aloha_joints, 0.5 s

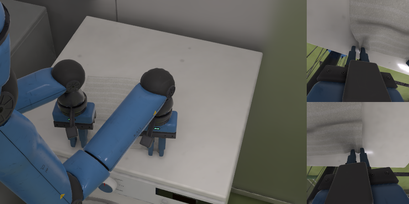R joints 20 7 99 -1 -108 -33, 443 -351 864, -3 -1 -100, 23 -97 0, 16. L joints -48 23 76 2 -100 61, 407 -154 864, -4 -1 -100, 22 -97 0, 16. Torso joints 726. Camera -246 -562 1820, 65 21 -73, 31 -95 1
[-0.831, 0.408, 1.327, 0.035, -1.749, 1.062, 0.17, 0.347, 0.117, 1.736, -0.018, -1.881, -0.583, 0.17, 0.726]

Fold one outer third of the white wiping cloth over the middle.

[-0.826, 0.394, 1.339, 0.031, -1.755, 1.057, 0.28, 0.361, 0.126, 1.721, -0.018, -1.874, -0.596, 0.29, 0.726]
